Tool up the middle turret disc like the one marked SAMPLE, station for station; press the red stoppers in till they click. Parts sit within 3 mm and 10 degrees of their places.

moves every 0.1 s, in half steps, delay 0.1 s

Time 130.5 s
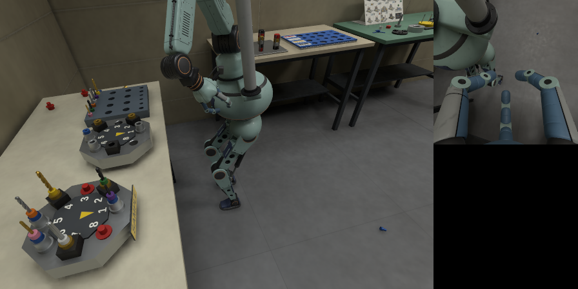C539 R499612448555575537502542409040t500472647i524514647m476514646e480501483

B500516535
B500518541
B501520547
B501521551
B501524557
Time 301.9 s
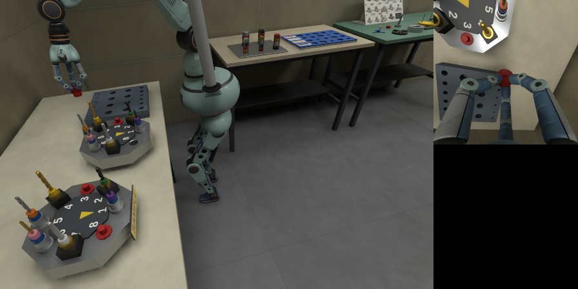C539 R360588454495598483400496502011t500485646i512507646m490506646e423496520

R583472439496466498500t500523486
R583470439496466498500m524484481
R583472439495468497500t500521488i477483483m522485483
R586474438494468499500t500523487i475482481m524484481
R585480440494470499500
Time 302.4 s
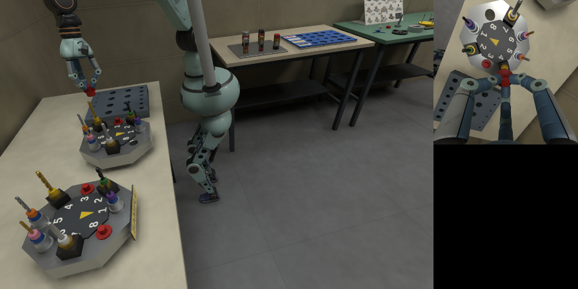C539 R383581438502598479404495471011t500485646i512507646m490506646e432493517

R585492440496472500500
R585508440496474500500
R579532444496478500500t500518490i481485486m518487487
R569554451496484498500t500519490i480484486m519486486
R556576460496488498500t500521488i477483483m521485483
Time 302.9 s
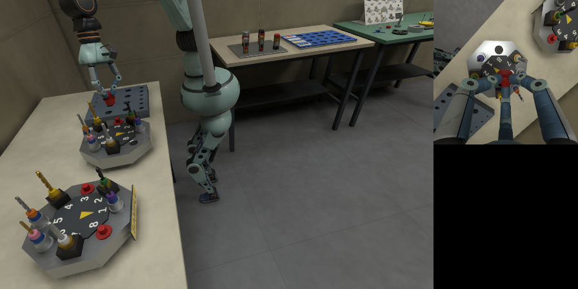C539 R406583422506597476414493449011t500485646i512507646m490506646e437493512

R541590468496492498500t500523486i475482480m524484481
R526600481498496499500
R517600488
R507584494
R503564499
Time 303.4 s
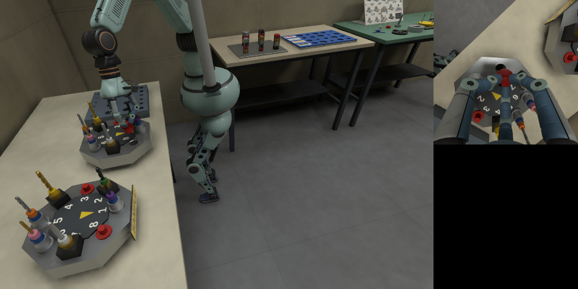C539 R414606415508597476417493445011t500485646i512507646m490505645e436500500

R500538500
R500518500t500521488i477483483m521486484
Rt500517491i483486488m516488489
R499502502
hold
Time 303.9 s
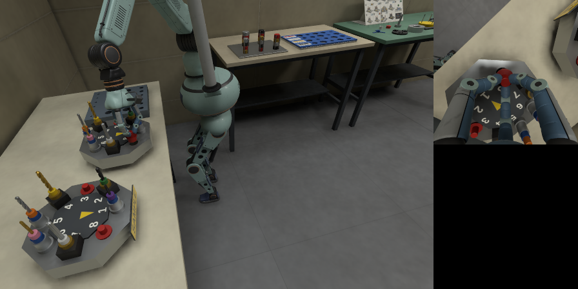C539 R415616415508597475417493445011t500485646i512507646m490505645e434503496

hold
R501506498505498503500
R499514497509498504500
R499520497507500503500
R498520499
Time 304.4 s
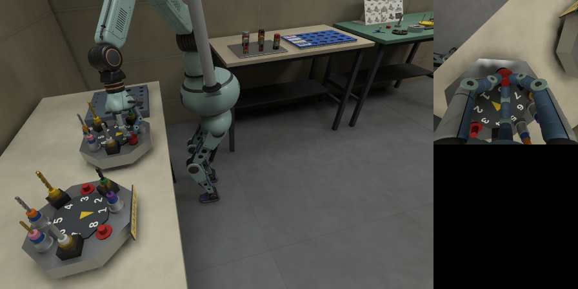C539 R415618415507598479417494444011t500484646i513507646m490505646e434504494

R500528500
R500534500t500519490i481485487m517488488
R499530497t500522488i479484485m520487486
Rt500518491i478488486m520490487
Rt500520490i475486483m522488485
